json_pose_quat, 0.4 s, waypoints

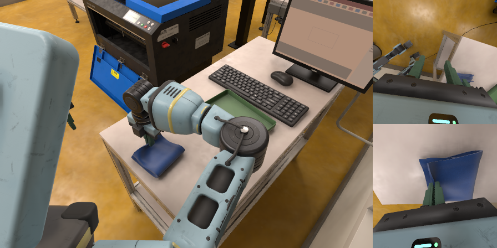R 549 -184 47, 0 0 -100, -55 -84 0, 3. L 499 51 162, 0 1 -100, 74 -67 0, 49. Camera 90 -320 663, 66 1 -75, 1 -100 -1
{"right": {"position": [0.549, -0.184, 0.047], "rotation": [0.001, 0.958, -0.286, 0.000], "gripper": 0.003}, "left": {"position": [0.499, 0.051, 0.162], "rotation": [0.002, -0.914, -0.406, -0.002], "gripper": 0.049}}

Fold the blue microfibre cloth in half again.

{"right": {"position": [0.549, -0.183, 0.043], "rotation": [0.001, 0.960, -0.281, 0.000], "gripper": 0.000}, "left": {"rotation": [0.001, -0.914, -0.406, -0.002]}}
